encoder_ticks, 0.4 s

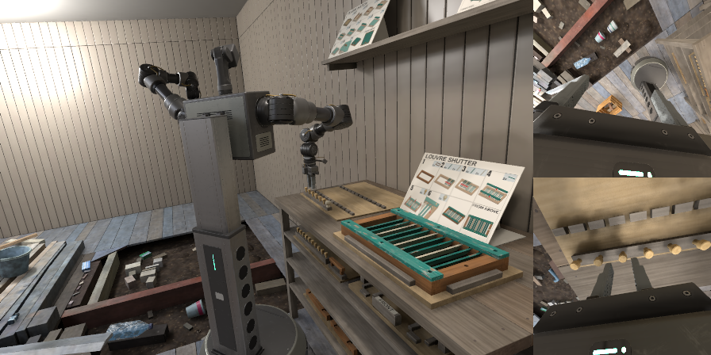R joints 81 23 -109 97 -69 -11 23, 485 -171 86, 0 0 -100, -64 -77 0, 32. L joints 2 129 7 123 -73 37 130, 335 493 467, 0 0 -100, 0 -100 0, 110. Torso joints 884. Base. Camera -1005 -881 560, 80 54 -24, 54 -84 -11
2965,2305,808,3147,1268,1921,2310,32,2068,3519,2133,3442,1214,2470,3528,110,884,0,0,2048

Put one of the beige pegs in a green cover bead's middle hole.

2961,2303,807,3142,1271,1919,2308,32,2068,3518,2133,3442,1214,2470,3528,110,884,0,0,2048
